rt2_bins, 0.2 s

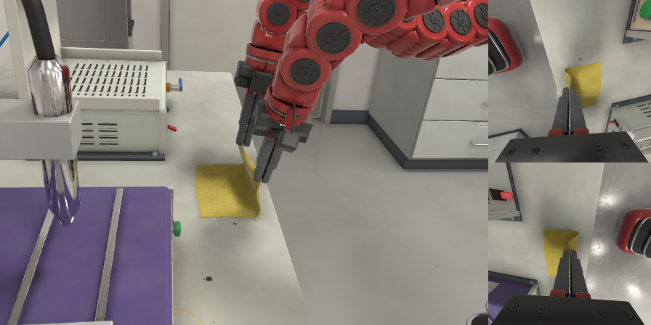R 675 -150 73, 17 12 -98, -98 6 -17, 2. L 662 -18 75, 11 -29 -95, 99 -6 13, 2. Camera 816 655 483, -15 -86 -49, -99 13 8

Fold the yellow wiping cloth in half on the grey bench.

0 146 126 119 127 114 128 255 153 126 122 127 111 128 255
